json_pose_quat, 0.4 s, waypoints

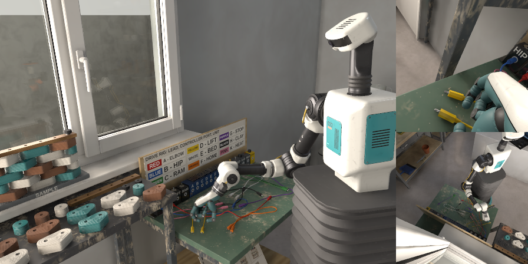R 478 -235 27, 7 27 -96, 96 -27 0, 11, tips 17 29 106, 18 66 108, 6 43 74, -10 41 66, -21 39 60. Base. Camera 634 899 783, -12 -94 -30, -99 14 -4
{"arm": {"position": [0.478, -0.235, 0.027], "rotation": [0.085, -0.790, -0.597, -0.111], "gripper": 0.011, "thumb": [0.017, 0.029, 0.106], "index": [0.018, 0.066, 0.108], "middle": [0.006, 0.043, 0.074], "ring": [-0.010, 0.041, 0.066], "little": [-0.021, 0.039, 0.060]}, "base": [0.000, 0.000, 0.000]}

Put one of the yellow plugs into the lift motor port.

{"arm": {"position": [0.482, -0.223, -0.002], "thumb": [0.017, 0.028, 0.106], "index": [0.018, 0.067, 0.108], "ring": [-0.010, 0.041, 0.065], "little": [-0.021, 0.039, 0.059]}}
